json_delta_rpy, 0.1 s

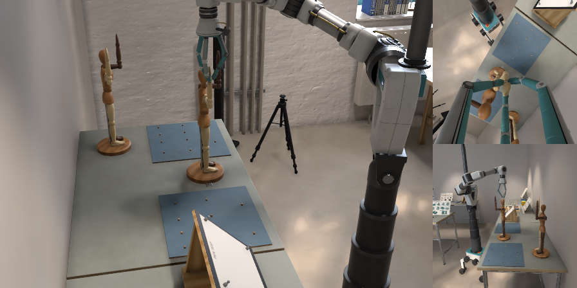R 594 -131 450, -2 2 -100, 91 41 -1, 11, tips 0 -8 199, 12 7 199, -10 7 199. Base. Camera 286 1457 1050, 16 -87 -47, -98 -18 0

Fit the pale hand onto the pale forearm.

{"arm": {"position": {"x": -0.3, "y": 0.0, "z": -2.5}, "grip": 0.00}}
